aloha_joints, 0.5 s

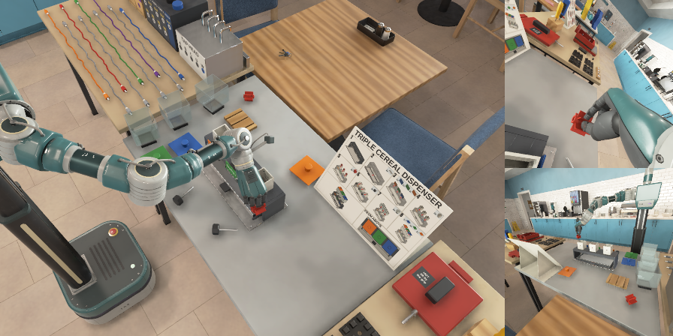R joints 77 54 -95 66 49 -94 119, 563 -515 211, -4 -14 -99, -19 -97 14, 0, tips 15 39 124, 16 54 125, 7 44 68, -10 41 61, -21 40 55. Torso joints 792. Base. Camera 164 -1031 1320, 34 47 -82, 81 -59 0
[1.335, 0.938, -1.657, 1.152, 0.850, -1.637, 2.080, 0.00, 0.015, 0.039, 0.124, 0.016, 0.054, 0.125, 0.007, 0.044, 0.068, -0.010, 0.041, 0.061, -0.021, 0.040, 0.055, 0.792, 0.000, 0.000, 0.000]

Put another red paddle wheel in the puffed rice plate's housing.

[1.422, 0.687, -1.617, 0.897, 0.949, -1.635, 1.922, 0.00, 0.015, 0.043, 0.123, 0.017, 0.051, 0.125, 0.006, 0.044, 0.069, -0.010, 0.041, 0.061, -0.021, 0.040, 0.056, 0.792, 0.000, 0.000, 0.000]
